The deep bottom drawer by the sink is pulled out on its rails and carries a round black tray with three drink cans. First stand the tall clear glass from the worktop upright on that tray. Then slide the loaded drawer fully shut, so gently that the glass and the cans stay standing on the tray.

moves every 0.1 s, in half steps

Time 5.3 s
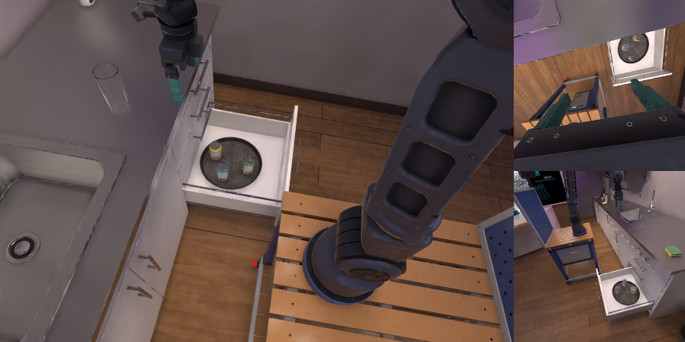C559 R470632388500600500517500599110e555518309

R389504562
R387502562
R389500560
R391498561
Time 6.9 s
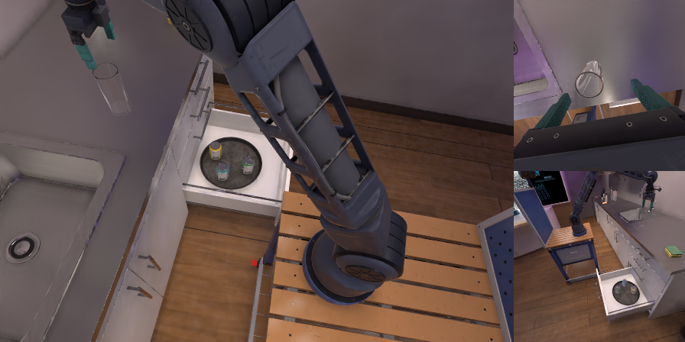C559 R414641419500600500517500599110e498546332

R494510501
R498504500
hold
hold
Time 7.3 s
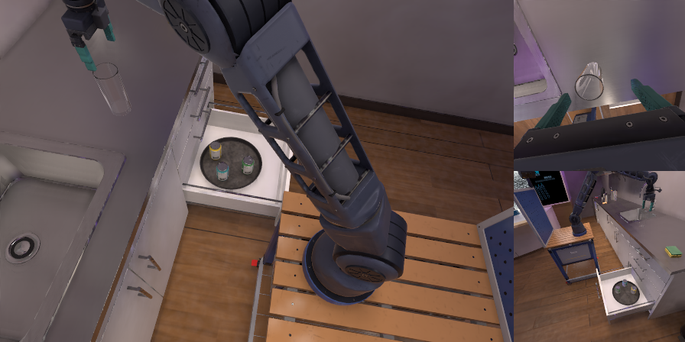C559 R414642419500600500517500599110e497546332

hold
R500500498
R501502494
R502508488
R500512482
R501520478
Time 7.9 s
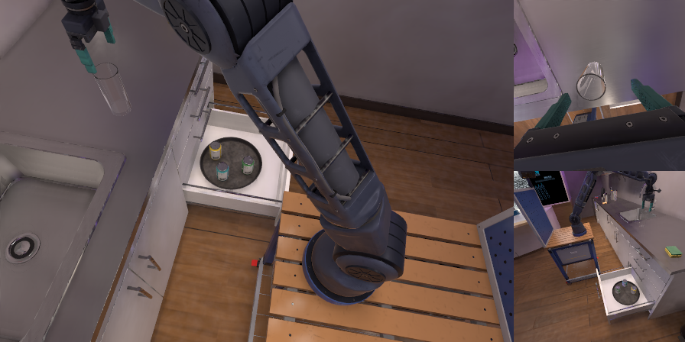C559 R414643417500600500517500599110e497546332

R501524476
R503532478
R503538480
R502546488
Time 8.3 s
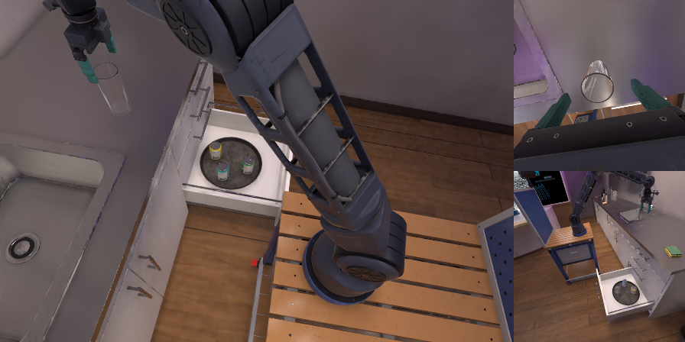C559 R414649414500600500517500599110e497546330

R499550496
R500550500
R500548500
R500546498
